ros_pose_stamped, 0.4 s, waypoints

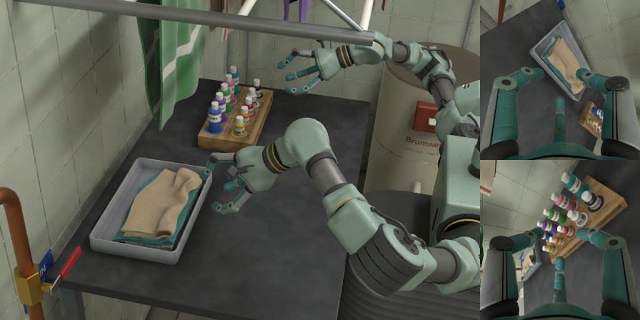R 526 -351 151, 89 15 -44, -43 -7 -90, 60, tips 0 -38 146, 33 19 147, -33 19 146. L 561 238 188, 74 -7 -67, 67 -6 74, 59, tips 0 38 147, 32 -18 146, -32 -19 146. Base. Camera 270 1289 1027, 19 -80 -57, -97 -25 3
right_pose: {position: {x: 0.5262, y: -0.3506, z: 0.1507}, orientation: {x: -0.648, y: 0.547, z: -0.341, w: 0.407}}
right_gripper: {position: 0.0600}
right_thumb: {thumb_x: 0.0000, thumb_y: -0.0383, thumb_z: 0.1464}
right_index: {index_x: 0.0325, index_y: 0.0189, index_z: 0.1466}
right_middle: {middle_x: -0.0330, middle_y: 0.0189, middle_z: 0.1464}
left_pose: {position: {x: 0.5608, y: 0.2378, z: 0.1882}, orientation: {x: 0.674, y: 0.618, z: 0.272, w: 0.301}}
left_gripper: {position: 0.0588}
left_thumb: {thumb_x: 0.0000, thumb_y: 0.0375, thumb_z: 0.1466}
left_index: {index_x: 0.0323, index_y: -0.0185, index_z: 0.1463}
left_middle: {middle_x: -0.0323, middle_y: -0.0189, middle_z: 0.1464}
base: {forward: 0.0000, left: 0.0000, turn_left: 0.000}

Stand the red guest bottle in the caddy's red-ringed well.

right_pose: {position: {x: 0.4804, y: -0.3768, z: 0.1588}, orientation: {x: -0.667, y: 0.523, z: -0.326, w: 0.419}}
right_gripper: {position: 0.0682}
right_thumb: {thumb_x: 0.0000, thumb_y: -0.0419, thumb_z: 0.1464}
right_index: {index_x: 0.0371, index_y: 0.0212, index_z: 0.1466}
right_middle: {middle_x: -0.0364, middle_y: 0.0212, middle_z: 0.1464}
left_pose: {position: {x: 0.5609, y: 0.2379, z: 0.1884}, orientation: {x: 0.674, y: 0.618, z: 0.272, w: 0.301}}
left_gripper: {position: 0.0591}
left_thumb: {thumb_x: 0.0000, thumb_y: 0.0369, thumb_z: 0.1466}
left_index: {index_x: 0.0316, index_y: -0.0187, index_z: 0.1463}
left_middle: {middle_x: -0.0322, middle_y: -0.0189, middle_z: 0.1464}
base: {forward: -0.0002, left: 0.0002, turn_left: 0.000}
